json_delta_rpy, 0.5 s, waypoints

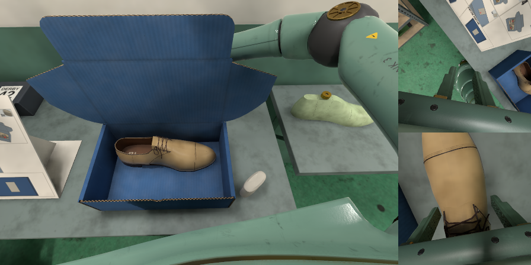R 550 -96 45, 1 10 -99, 98 -18 -1, 91. L 235 456 357, 17 1 -99, 49 -87 8, 30. Base. Head -12 57. Camera 122 -14 546, 53 -11 -84, -20 -98 0

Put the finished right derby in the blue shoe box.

{"right": {"position": {"x": -0.1, "y": -0.2, "z": -0.4}, "rotation": {"roll": -0.1, "pitch": -0.5, "yaw": 0.0}, "grip": 0.47}, "left": {"position": {"x": -0.2, "y": -0.1, "z": 0.0}}, "base": {"forward": 0.0, "left": -0.2, "turn_left": 0.0}, "head": {"pan": -0.1, "tilt": -0.1}}
